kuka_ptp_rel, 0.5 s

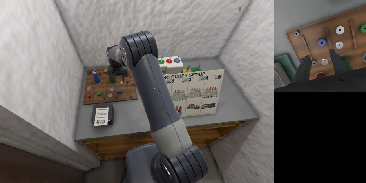R joints -19 60 61 0 59 20, 601 189 143, 0 0 -100, 2 100 0, 42. Torso joints 591. Base. Head -7 54. Camera 14 145 817, 58 -8 -81, -13 -99 0

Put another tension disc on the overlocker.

PTP_REL {A1 -7.28, A2 10.12, A3 -5.68, A4 -0.24, A5 -4.21, A6 6.91}
